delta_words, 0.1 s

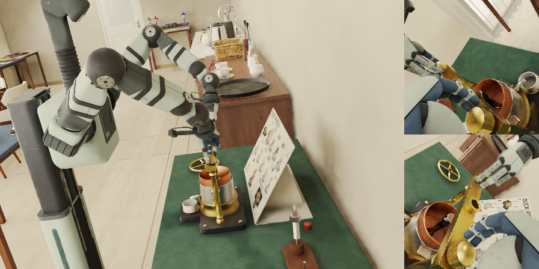R -52 495 1133, 0 100 0, 26 0 97, 42, tips 12 12 105, 20 68 106, 5 67 105, -9 33 55. L -49 499 1334, 0 100 0, 18 0 98, 42, tips 13 -12 104, 20 -66 105, 5 -67 105, -9 -34 55. Base. Camera 759, -5 34 94, 99 15 0

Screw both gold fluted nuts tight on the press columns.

R down 1 away 1 ccw 25t500500500i499500500m500500500r500501500 L up 1 ccw 25 close 1t500500500i500500500m500500500r500500500 B500500500
